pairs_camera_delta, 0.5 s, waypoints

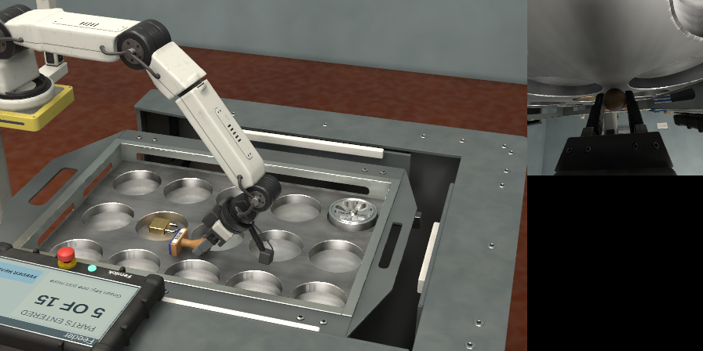R -119 136 1720, -62 55 56, -30 49 -82, 29. Camera 1006, -1 -86 -50

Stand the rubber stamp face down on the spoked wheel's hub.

position x=+22 y=-40 z=-13 rotation rx=-0.5 ry=+0.1 rz=-0.3 grip=-10
